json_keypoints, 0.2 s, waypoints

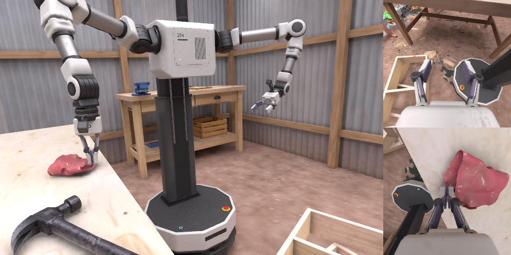R 405 -545 802, 0 -3 -100, -21 -98 3, 2. L 339 253 853, 15 -89 -43, -99 -17 0, 70. Camera 1146 -615 1035, -84 49 -22, 51 86 -6
{"right": {"points": [405.2, -541.6, 921.5, 407.2, -534.7, 801.3, 402.7, -555.8, 801.9]}, "left": {"points": [320.3, 359.6, 903.9, 294.4, 245.1, 852.5, 383.2, 260.4, 852.6]}}

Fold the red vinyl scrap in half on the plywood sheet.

{"right": {"points": [400.0, -568.1, 917.2, 405.6, -538.6, 800.6, 401.5, -557.9, 797.3]}, "left": {"points": [320.8, 359.1, 903.3, 295.0, 244.6, 851.8, 383.8, 260.0, 852.0]}}
